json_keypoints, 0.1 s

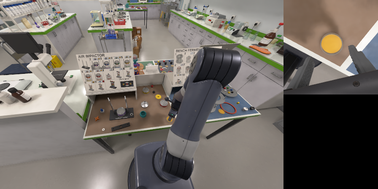R 356 -129 72, 0 0 -100, 77 -63 0, 68. Base. Head -6 49. Camera 18 145 751, 65 -7 -75, -11 -99 0
{"arm": {"points": [356.4, -129.0, 191.6, 322.1, -101.0, 71.7, 390.3, -156.9, 71.5]}, "base": [0.0, 0.0, 0.000], "head": [-0.106, 0.855]}

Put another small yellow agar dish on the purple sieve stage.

{"arm": {"points": [357.6, -128.9, 181.4, 323.2, -100.9, 61.5, 391.4, -156.8, 61.4]}, "base": [0.0, 0.2, 0.000]}
